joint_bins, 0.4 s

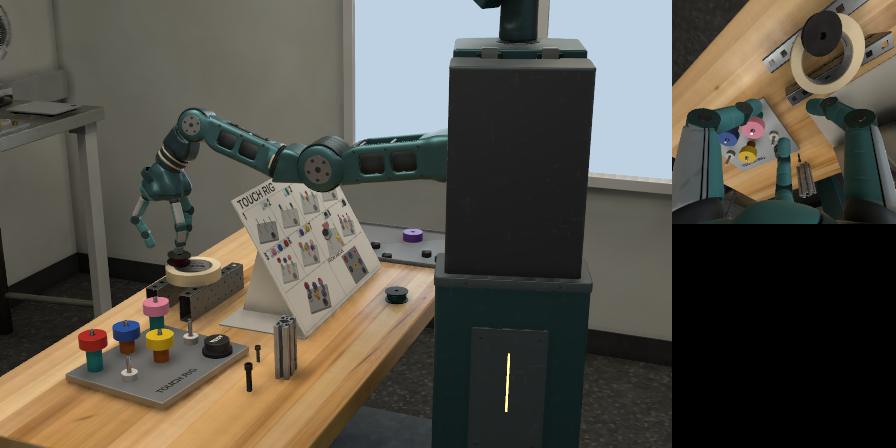R joints -79 73 37 13 -73 160, 182 652 169, 1 -1 -100, 16 -99 1, 60, tips 0 -38 152, 33 19 152, -33 19 153. Torso joints 576. Base. Camera -1536 65 780, 94 14 -31, 14 -99 -1

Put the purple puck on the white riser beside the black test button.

127 131 122 126 130 130 104 128 128 128 128 128 128 128 128 128 128 166 124 85
